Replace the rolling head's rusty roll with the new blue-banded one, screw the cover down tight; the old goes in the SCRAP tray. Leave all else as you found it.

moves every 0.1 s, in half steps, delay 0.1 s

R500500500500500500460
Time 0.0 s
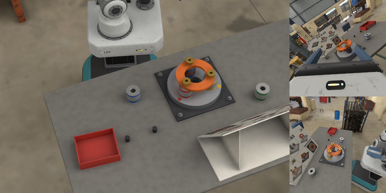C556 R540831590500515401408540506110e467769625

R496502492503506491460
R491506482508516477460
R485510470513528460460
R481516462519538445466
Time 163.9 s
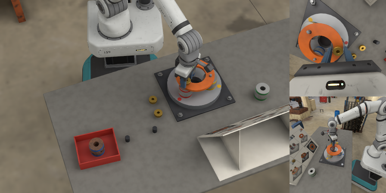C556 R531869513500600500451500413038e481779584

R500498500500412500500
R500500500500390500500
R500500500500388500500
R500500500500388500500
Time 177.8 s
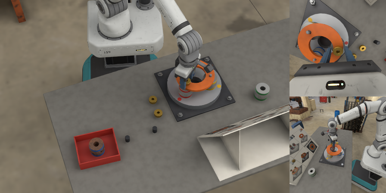C556 R531869513500600500449500414038e481779584

hold
R500500500500492500500
R500500500500454500500
R500500500500412500500
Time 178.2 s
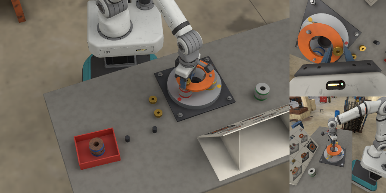C556 R531869513500600500454500411038e481779584

R500500500500390500500
R500500500500388500500
R500498500500388500500
R499498502500388500500
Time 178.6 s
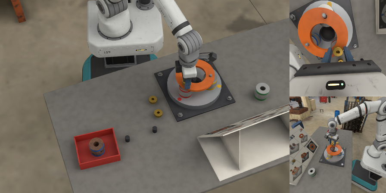C556 R531869513500600500531500405038e481779584

R500500500500388500500
R500500500500388500500
R500500500500388500500
R500498500500386500500
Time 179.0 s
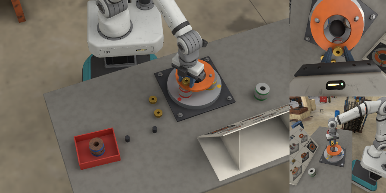C556 R531869513500600500595500469038e481779584

R500500500499386502500
R500500500499388502500
R499500502500388500500
R500500500500388500500
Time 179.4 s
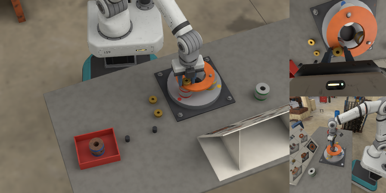C556 R531869513500600500586500551038e481779584

R500500500500388500500
R500500500500388500500
R500498500499388502500
R500498500499388502500
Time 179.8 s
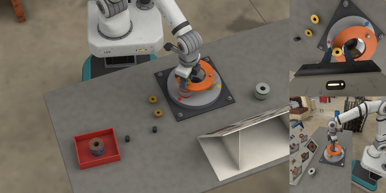C556 R531869513500600500530500595038e481779584

R500500500500388500500
R498500499500388500500
R500500500500388500500
R502500501500386500500
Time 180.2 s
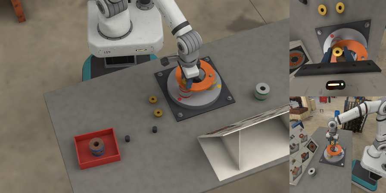C556 R531869513500600500450500586038e481779584

R500500500500386500500
R500498500500388500500
R499498502500388500500
R499500502500396500500
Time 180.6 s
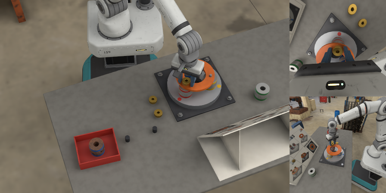C556 R531869513500600501402500520038e481779584

R500500500498434499500
R500500500498476499500
hold
hold
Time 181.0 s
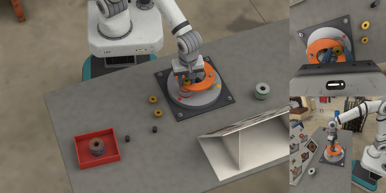C556 R531869513500600500402500481038e481779584

R500500500500500500461
hold
hold
hold
hold
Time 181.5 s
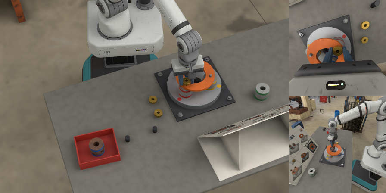C556 R531869513500600500402500480030e481779584

hold
R500500500500508500500
R500500500500546500500
R500500500500588500500
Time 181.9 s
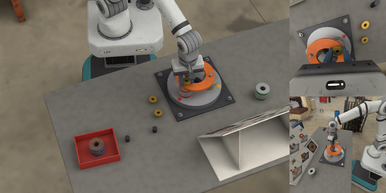C556 R531869513500600500401500487030e481779584

R500500500500608500500
R500500500500612500500
R498500499501614498500
R498500499501614498500
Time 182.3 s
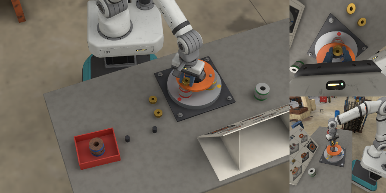C556 R532869513500600500421500561030e481779584

R498500499501612498500
R497500501500612500500
R497500501500612500500
R497500501500612500500
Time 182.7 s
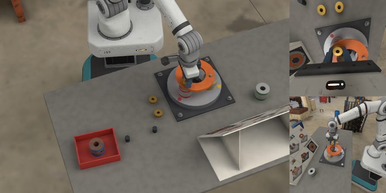C556 R532869513500600500493500600030e481779584

R497500503500614500500
R497500503500614500500
R497500503500612500500
R499500504500612500500
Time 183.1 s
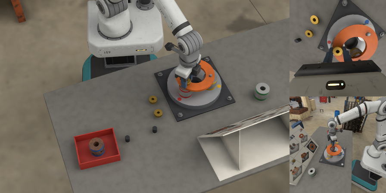C556 R532869513500600500569500572030e481779584

R499500504500612500500
R499500504500612500500
R499500504498612499500
R501500504499614497500
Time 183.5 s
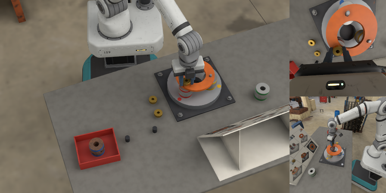C556 R531869512500600500600500497030e481779584

R501500504501614498500
R501500504501612498500
R501500504501612498500
R503500505501612498500
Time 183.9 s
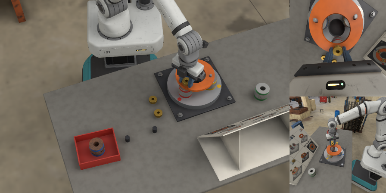C556 R531870513499600500556500417030e481779584

R503500503499612497500
R501500503499614497500
R499500502501614498500
R499500502500608500500
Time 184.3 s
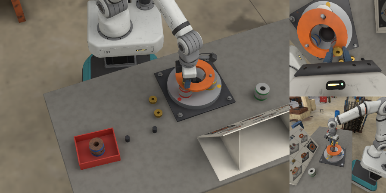C556 R531870513500600500478500402031e481779584

R499498502500570500500
R499498502500528500500
hold
hold
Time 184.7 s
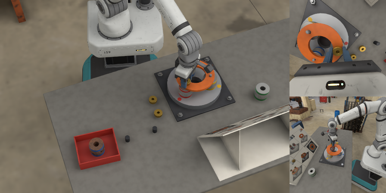C556 R531870513500600500449500414029e481779584

R499498502500514500500
R499498502500528500500
R501498503500524500500
hold
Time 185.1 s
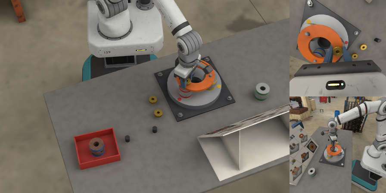C556 R531870513500600500440500420030e481779584

hold
R502498501500504500518
hold
hold
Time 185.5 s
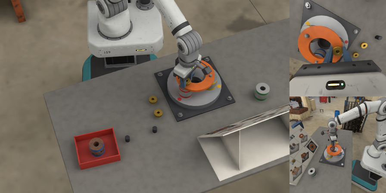C556 R531870513500600500438500421035e481779584

R500500500
R500496500
R500476500
R496454499500492500500
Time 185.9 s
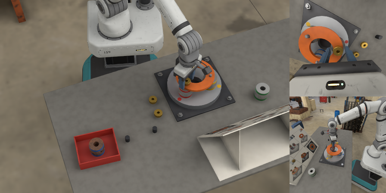C556 R531869513500600500438500422047e481779584

R482452498500460500500
R468462495500426500500
R461478495500408500500
R460492495500402500500
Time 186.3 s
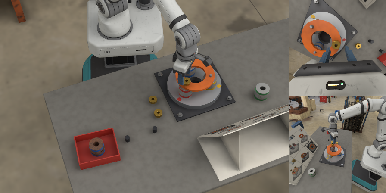C556 R526859512500600500479500402047e477777587

R458500494500398500500
R458500494499398502500
R458500494499398502500
R458502494500398500500
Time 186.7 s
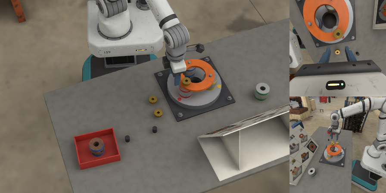C556 R518859511500600500544500410047e473775588

R458504494500398500500
R458508494499400502500
R460514495499400502500
R458524494501400503500
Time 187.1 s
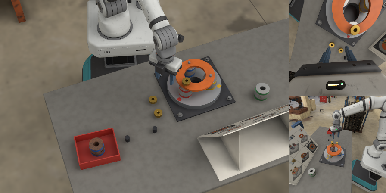C556 R509861509500600500593500464047e470775589

R460538495499402502500
R464556494500408500500
R473576497500434500500
R486590497499464502500
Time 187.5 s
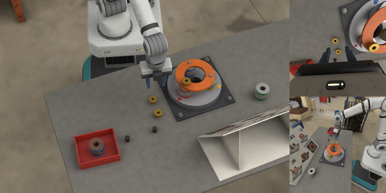C556 R501871508501600500595499532047e469776586

R494578500499486502500
R498558499500496500500
R499530502
R500510500
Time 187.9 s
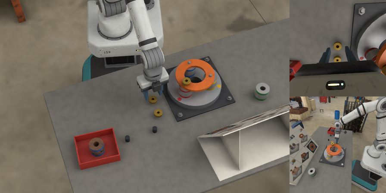C556 R500886508500600500591500542047e471778581

hold
R500500500
hold
hold
R500512500
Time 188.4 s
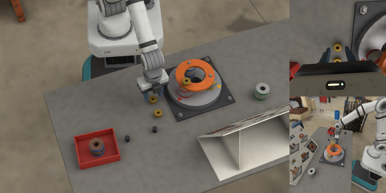C556 R500886508500600500591500541047e471778581

R500526500
R500534500
R498530499
R498516499
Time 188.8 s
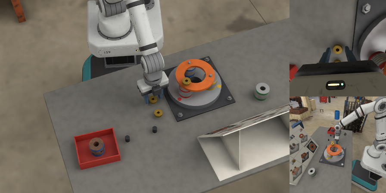C556 R500892508500600500591500541047e472780578

R500506500
hold
hold
R500498500500500500460
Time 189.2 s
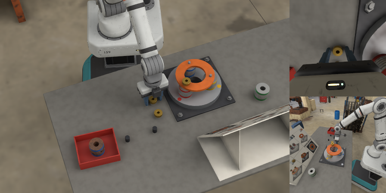C556 R500893508500600500591500541047e472780577

R500498500500500500460
R500500500500500500460
R500500500500500500462
hold
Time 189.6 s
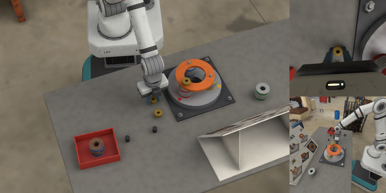C556 R500893508500600500591500541029e472780577

hold
R500496500
R500476500500496500500
R500450500500486500500
R499426502500454500500
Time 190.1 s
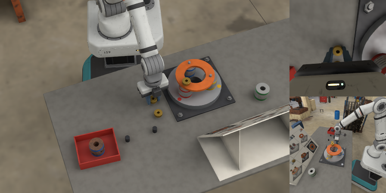C556 R500890508500600500590500544029e471779580

R500412500500418500500
R506412502500402500500
R514420503499398502500
R527432507499398502500
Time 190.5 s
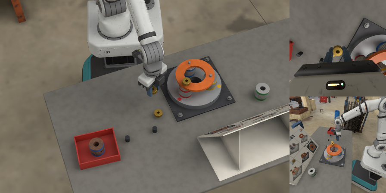C556 R501870508500600500542500591029e469775587

R539442509500398500500
R553456512500398500500
R567470514500398500500
R580484519500398500500
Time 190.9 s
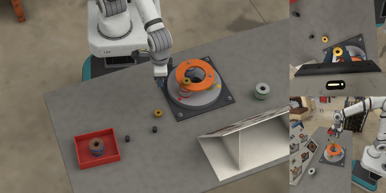C556 R510861510500600500476500597029e471775590

R590492522500398500500
R595498524500398500500
R599498525500398500500
R600500523500398500500
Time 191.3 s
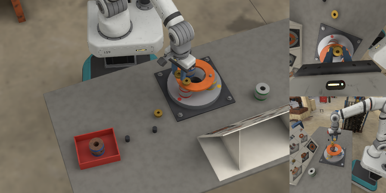C556 R529859515500600500416500554029e479777588

R598500522500398500500
R595506524500402500500
R586512521501412498500
R557526513501442498500
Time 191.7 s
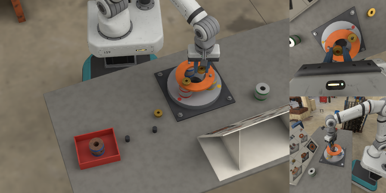C556 R550860521499600500402499483029e489781586

R523536506501474498500
R504526501500492500500
hold
hold
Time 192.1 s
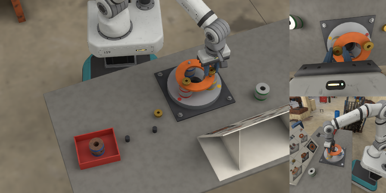C556 R555866522500600500407500464029e492782585

R499498502
R499500502
R500506500
R500510500
R500512500
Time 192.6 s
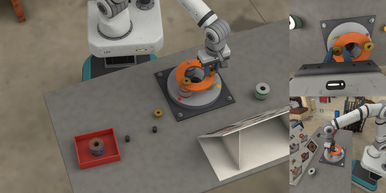C556 R555867522500600500407500464029e492783584

R499510502500508500500
R500506500501546498500
R500502500501588498500
R500502500501608498500
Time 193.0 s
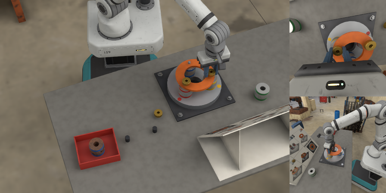C556 R555868522500600500401500486029e492783584

R500502500501612498500
R499502502499614497500
R499502502498614499500
R499502502500612500500
